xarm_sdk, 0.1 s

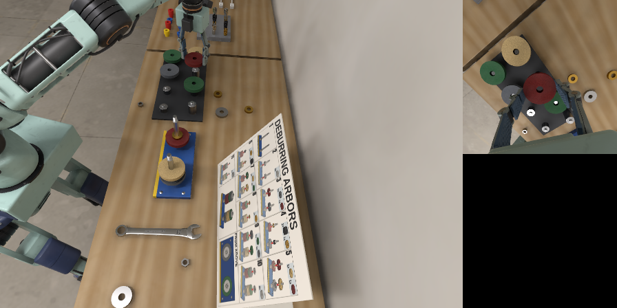R 321 601 121, 1 1 -100, 99 -14 1, 74. Base. Camera 600 -221 758, -6 56 -83, 97 23 9
arm.set_servo_cartesian([320.8, 601.2, 120.8, 179.7, -0.5, 82.2])
arm.set_gripper_position(453)
base.move(0.0, 0.0, 0.0)

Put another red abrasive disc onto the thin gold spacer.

arm.set_servo_cartesian([326.1, 564.2, 151.8, 179.9, -0.4, 82.2])
arm.set_gripper_position(393)
